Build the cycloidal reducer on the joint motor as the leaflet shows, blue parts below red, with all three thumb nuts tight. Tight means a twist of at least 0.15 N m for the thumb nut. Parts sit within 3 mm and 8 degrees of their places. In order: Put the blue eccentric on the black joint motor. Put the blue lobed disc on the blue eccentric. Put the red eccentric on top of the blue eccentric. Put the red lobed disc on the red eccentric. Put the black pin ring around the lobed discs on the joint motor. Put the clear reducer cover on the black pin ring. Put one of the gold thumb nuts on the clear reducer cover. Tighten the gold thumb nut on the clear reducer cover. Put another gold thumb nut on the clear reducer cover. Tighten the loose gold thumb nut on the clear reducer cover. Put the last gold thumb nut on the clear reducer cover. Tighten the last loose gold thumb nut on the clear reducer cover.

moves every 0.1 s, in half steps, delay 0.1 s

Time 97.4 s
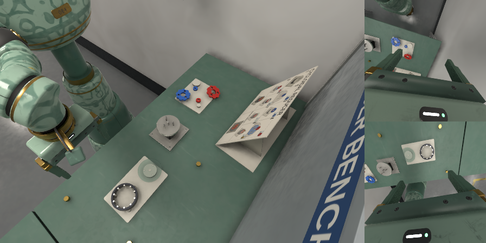C558 R441611298499600500444499417110e393574349 L508602474502600495555503584110e451554521

hold
B502500501
B505500504
B511500509
L502500498 B516500514
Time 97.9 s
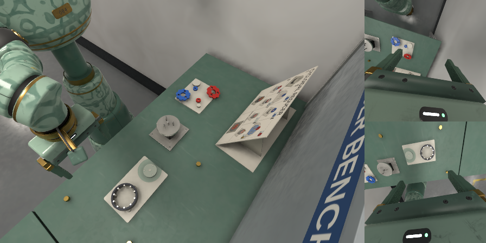C558 R442611298499600500444499417110e394574348 L508602474502600495554503584110e451554521

B521501517
R502500498 B525501520
B527501523
B529501524
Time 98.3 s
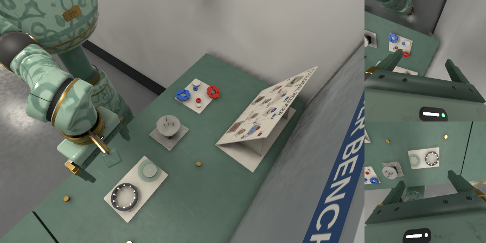C558 R457611296499600500449499414110e405574344 L513602475502600495549503587110e453554520

B530501524
B529501523
L500500500 B527501522
B524501520
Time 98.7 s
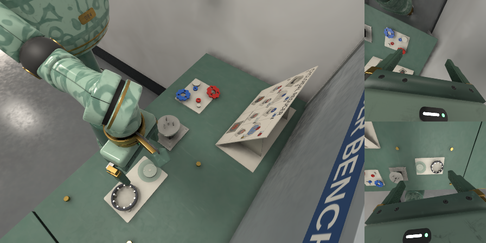C558 R475611295499600500455499411110e420574340 L519602478502600495543503590110e456554518

B520501517
B516500513
B511500509
hold
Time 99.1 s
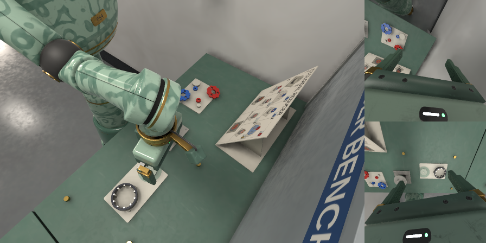C558 R488611296499600500459499409110e431574337 L523602480503600495539503592110e458554517

hold
hold
hold
hold
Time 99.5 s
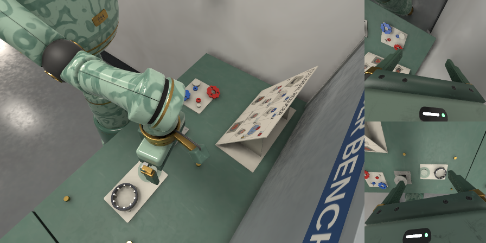C558 R488611296499600500459499409110e433574337 L523602480503600495539503592110e458554517

hold
R500502500 L500502500
R498506500e500508500 L498506500e505486512
R498516500e500518500 L498516500e511478523
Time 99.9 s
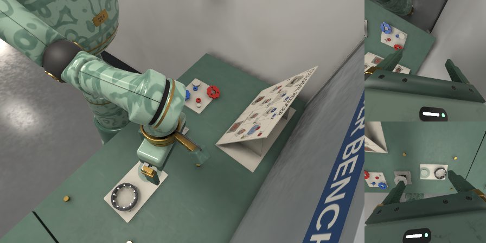C558 R489612296499600500459499409110e433574337 L523603480503600495539503592110e458555517

R500524500e500528500 L500524500e513482523
R500534500e500536500 L500534500e511494519
R500542500e500542500 L500542500e511504515
R500552500e500544502 L498550500e509512513
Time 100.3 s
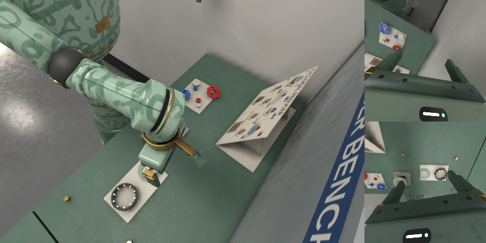C558 R488618296499600500459499409110e433580337 L523609480503600496539503592110e461551521

R500554500e500544504 L500552500e509516509
R498548500e500544502 L500548500e508520506
R498542500e500544500 L500542500e508522506
R500540500e500544500 L498540500e506524506
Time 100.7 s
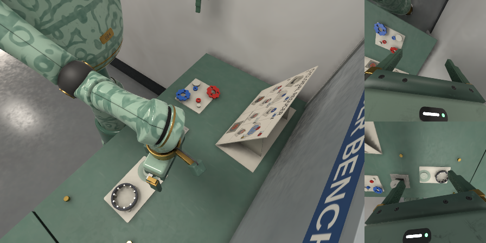C558 R488629296499600500459499409110e433589337 L523620480503600496539503592110e463555523

R500542500e500544500 L498542500e506526504
R500544500e500544500 L500544500e506526502
R500542500e500544500 L500540500e506526502
R500542500e500544500 L500542500e506528502
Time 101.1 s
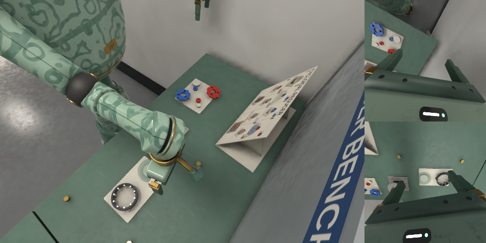C558 R488638296499600500459499409110e433598337 L523629480503600496539503592110e464560524

R500540500e500544500 L500540500e506530502
R498540500e500544500 L500540500e506530502
R498542500e500544500 L498542500e504530502
R498542500e502544500 L498542500e504532502
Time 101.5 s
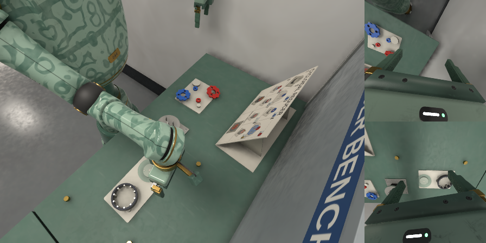C558 R488647296499600500459499409110e433608337 L523637480503600496539503592110e465566525

R500542500e502544500 L500542500e504534500
R500540500e502544498 L500540500e504534500
R500540500e500544498 L500540500e504534500
R500542500e500544498 L498540498e504534500
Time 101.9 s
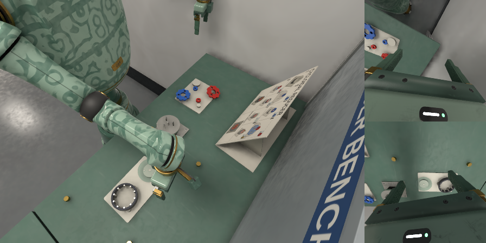C558 R488656296499600500459499409110e433617337 L523646480503600496539503592110e466573525

R500542500e502544500 L498540500e504536500
R498542500e502546500 L500542500e502538500
R498542500e502546500 L500542500e502540500
R500540500e502546498 L500540500e502540500
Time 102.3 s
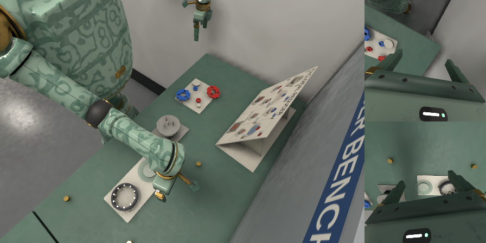C558 R488665296499600500459499409110e433626337 L523655480503600496539503592110e467580525

R500542500e502546498 L500542500e502542500
R500542500e502546498 L498542500e500542500
R498538500e502546498 L498538500e498542500
R498528500e502546494 L500528500e496542500
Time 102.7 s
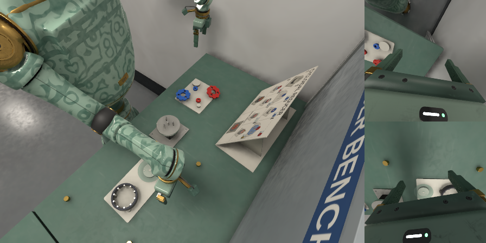C558 R488673296499600500459499409110e433636337 L523664480503600496539503592110e467589525

R500518500e502532494 L500518500e498530500
R500508500 L498508500
hold
hold
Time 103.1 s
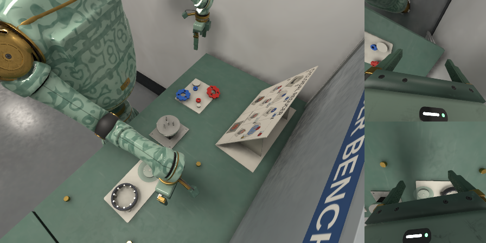C558 R489676296499600499459499409110e434643336 L523667480503600495539503592110e466595525

hold
hold
L499506486500528500496
L496512472500558500489
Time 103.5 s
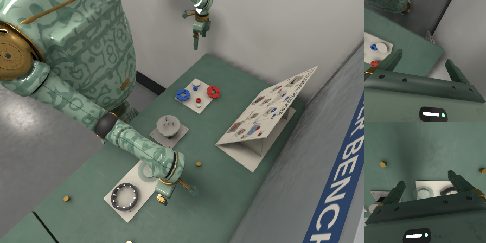C558 R488677296499600500459499409110e433643337 L523667480503600495540503591110e466595525

L495514458500584500500
R500500498 L493516449500596500493e545476487
L495516452500598500500e527518484
L497516454498592500493e505560482
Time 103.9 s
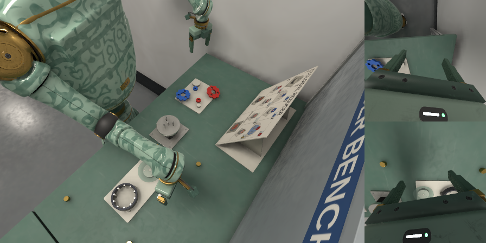C558 R488677296499600500459499409110e433643337 L520671471499600496586503551092e474591523

L495518452498594500500
L493520449500602500494
L493520445500606500500
L494518443498608500493e506560468
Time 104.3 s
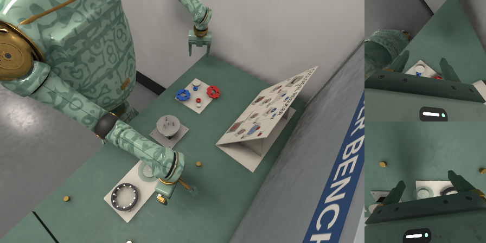C558 R488677296499600499459499409110e433643336 L518675462496600497598504482079e475604519

L494518443498608500500e506558466
L491518445500608498493e506554464
L491518445500608498500e508548462
L493520445500608500493e510542463
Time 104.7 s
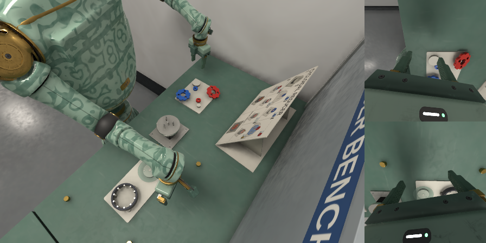C558 R488677296499600499459499409110e433643336 L516679452495600500556503417065e477616511

L493520445500606500500e511540461
L493518445498606500494e511538461
L491518445498608500500e511534459
L493520445500608500494e511530459
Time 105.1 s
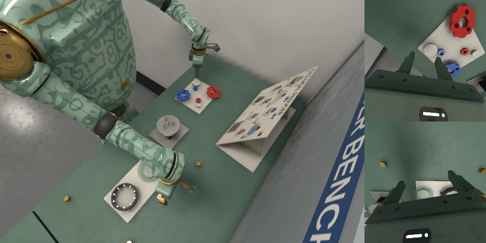C558 R488677296499600500459499409110e433643336 L515683442496600504481503402052e479625503

L493518445500606500500e511528457
L493518447498600500497
L495520458498582500500
L498526470498560500500
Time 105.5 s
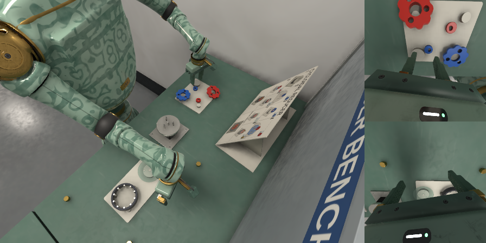C558 R488677296499600500459499409110e433643336 L516687431499600505420503441043e482631494

L499520484500536498500
L498510494
hold
hold
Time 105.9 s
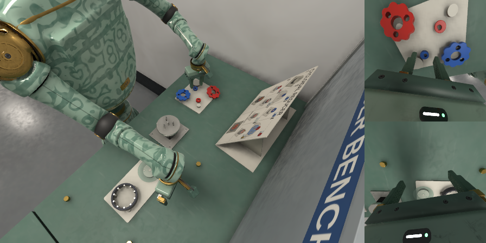C558 R488677296499600500459499409110e433643336 L516691428501600506408503460043e482633490

L500500502
L500512502498504500500
L500524502500508500500
L500528500500508500500
L500526500
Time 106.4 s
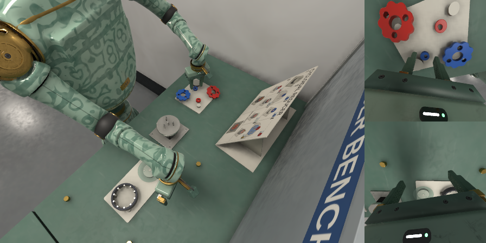C558 R488677296499600500459499409110e433643336 L516693428501600505408503462043e481634490

L500522500500502500500
L500516502
L500508500
hold
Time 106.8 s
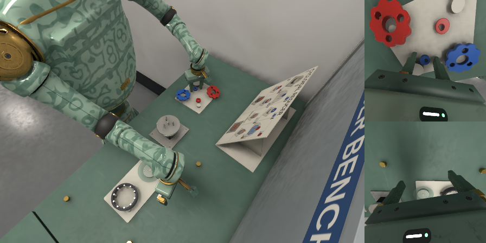C558 R488677296499600500459499409110e433643336 L517698428501600505407503464043e480635488

L498500500
L498500500500500500473
hold
hold
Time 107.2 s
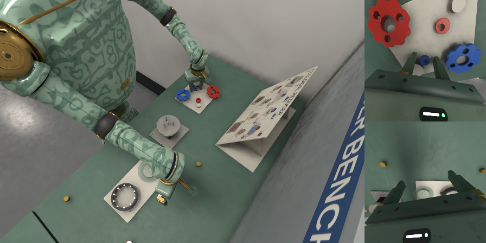C558 R488677296499600500459499409110e433643336 L516699428501600505407503464027e480635488

hold
hold
hold
L498476500e500498504
L494456496500492500500
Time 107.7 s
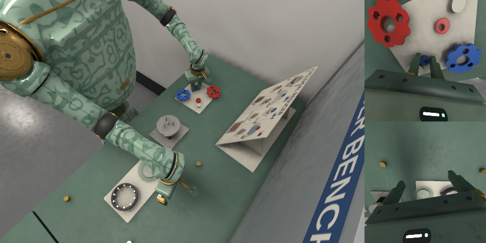C558 R488677296499600500459499409110e433643336 L516698428501600505407503464025e480635488

L483446477500464500500
L473450454500434500500
L464458436500410502500
L461464427500396502500e508524442
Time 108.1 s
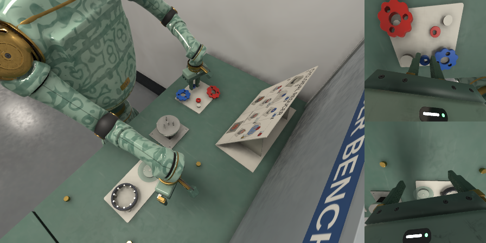C558 R488677296499600500459499409110e433643336 L511688422500600505423503436025e482635487

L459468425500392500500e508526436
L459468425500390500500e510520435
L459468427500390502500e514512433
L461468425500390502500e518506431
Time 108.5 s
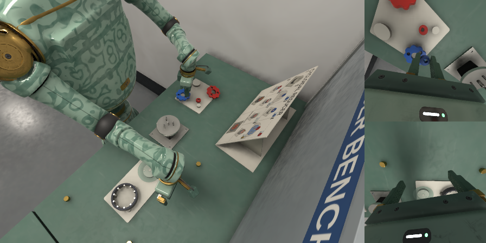C558 R488677296499600500459499409110e433643336 L501681406496600503491503400025e484640475

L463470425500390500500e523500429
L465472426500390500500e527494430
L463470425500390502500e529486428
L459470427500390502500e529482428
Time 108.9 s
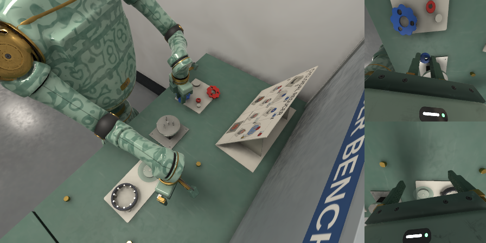C558 R488677296499600500459499409110e433643336 L493675388495600499565503424025e488640460

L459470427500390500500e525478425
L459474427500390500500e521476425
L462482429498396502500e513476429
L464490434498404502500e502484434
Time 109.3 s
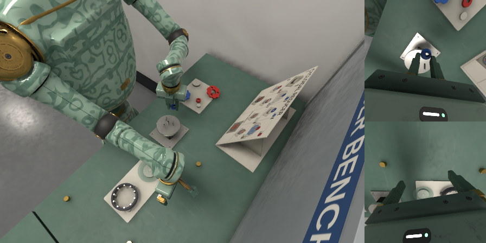C558 R488677296499600500459499409110e433643336 L485669371497600496600503492025e493635444

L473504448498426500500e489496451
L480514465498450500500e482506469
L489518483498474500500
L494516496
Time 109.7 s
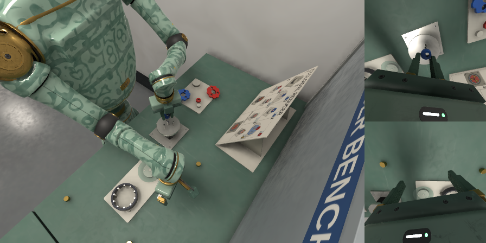C558 R488677296499600500459499409110e433643336 L481671361499600495592503539025e492633433

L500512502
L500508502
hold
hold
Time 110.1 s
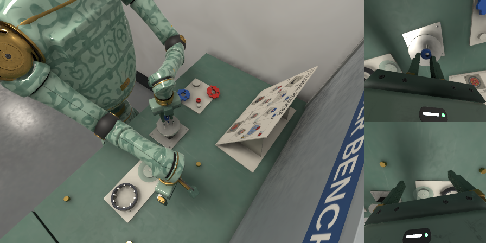C558 R488677296499600500459499409110e433643336 L480673361499600494591503540025e490635433

L501484510
L507470522
L517478549
L527504574e514504571
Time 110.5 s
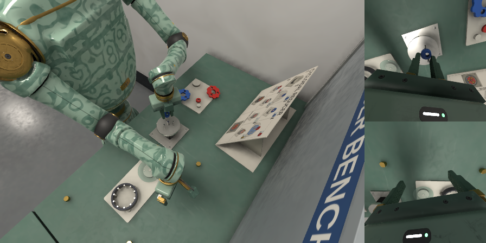C558 R488677296499600500459499409110e433643336 L481669364499600494592503540025e493634435

L531536582e487526585
L529562576e469536584
L528576570e461534580
L528578566e461526574
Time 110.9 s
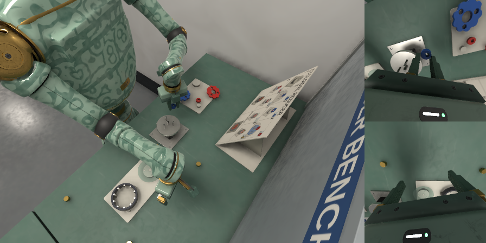C558 R488677296499600500459499409110e433643336 L488678380499600494592504540025e492637451

L523574556e466518558
L515566541e471514540
L507554522
L499540508
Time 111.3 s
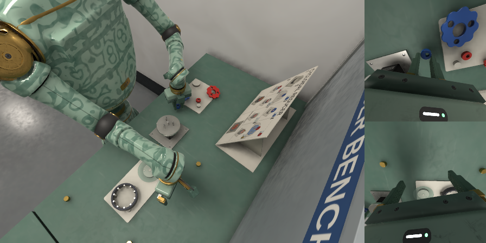C558 R488677296499600500459499409110e433643336 L492693390499600495592503540025e484642464

L498526502500500500500
L498514500
L500510500
L498508500
